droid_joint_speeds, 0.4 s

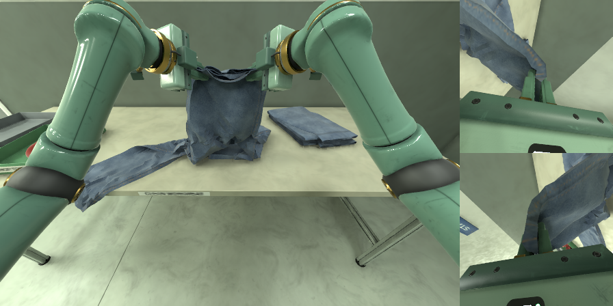R joints 97 21 -41 97 74 -91 -24, 693 -57 1127, 80 47 -38, -43 -1 -90, 8. L joints 94 20 -35 99 74 -95 -26, 690 72 1128, 80 -47 -38, 43 0 90, 8. Torso joints 162. Base. Head 0 37. Camera 239 0 1206, 80 0 -61, 0 -100 0

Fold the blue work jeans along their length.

[0.01, -0.01, 0.00, -0.02, 0.00, 0.00, -0.01, 0.96, 0.01, 0.00, 0.00, -0.02, 0.00, 0.01, -0.02, 0.94, 0.000, 0.000, 0.000, 0.000, 0.00, 0.00]
